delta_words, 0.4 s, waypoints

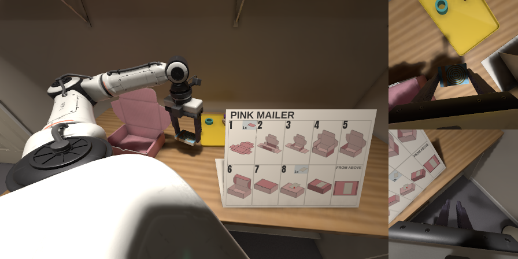R 391 304 -2, 26 92 28, 58 9 -81, 20. L -27 346 409, 7 99 8, 87 -2 -48, 88. Base. Head 54 38. Camera 1262, 0 61 79, 100 0 0

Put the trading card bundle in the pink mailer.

R right 0 tipaway 0 L left 98 up 11 near 14 ccw 7 tipleft 1 close 10 B500500500
